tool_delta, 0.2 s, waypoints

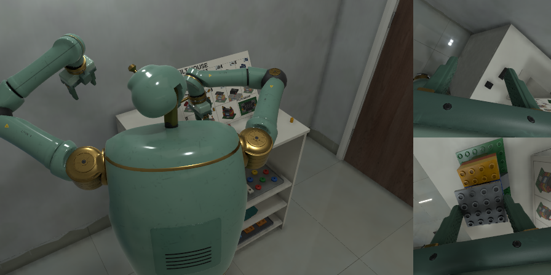R 3 805 1114, 18 98 -5, -46 13 88, 63. L -421 608 1058, -9 90 42, 60 -29 75, 73. Base. Camera 926, 1 61 79, 100 -2 0

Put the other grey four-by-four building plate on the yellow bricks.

R521503506501500494490 L500500500499499501500 B500500501
